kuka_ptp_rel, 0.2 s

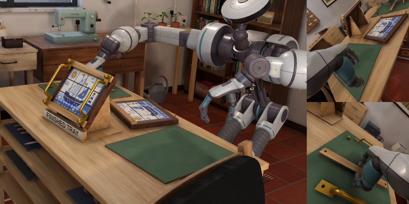R joints -34 85 67 115 65 -58 39, 636 -572 14, 0 0 -100, 98 -20 0, 10, tips 24 37 133, 26 79 135, 8 55 81. L joints 146 71 -104 118 96 -54 3, 679 257 121, 0 0 -100, -71 70 0, 66, tips 21 -15 153, 30 -101 155, 5 -101 154. Torso joints 284. Base. Camera 1997 1104 693, -70 -63 -32, -69 72 8

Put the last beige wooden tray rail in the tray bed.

R: PTP_REL {A1 0.15, A2 0.02, A3 0.10, A4 -0.04, A5 0.17, A6 -0.19, A7 -0.13}
R: GRIP(0.0)
